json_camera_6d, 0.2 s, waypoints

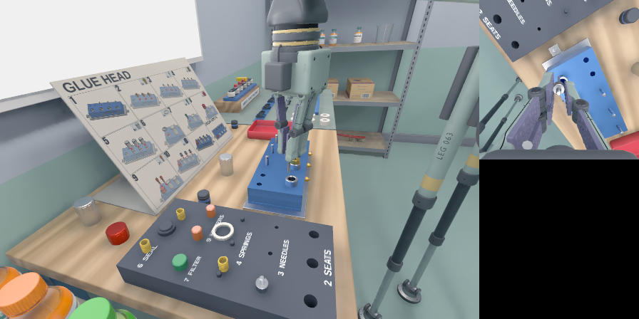R 86 -24 385, 6 88 48, -67 -32 67, 14. Base. Camera 277, -6 -87 -48
{"arm": {"position": [0.086, -0.024, 0.385], "rotation": [-0.743, 0.354, -0.568, -0.667, -0.322, 0.672], "gripper": 0.014}, "base": [0.000, 0.000, 0.000]}

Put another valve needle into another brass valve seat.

{"arm": {"position": [0.104, -0.050, 0.427], "rotation": [-0.743, 0.361, -0.564, -0.667, -0.324, 0.671], "gripper": 0.008}, "base": [0.000, 0.000, 0.000]}
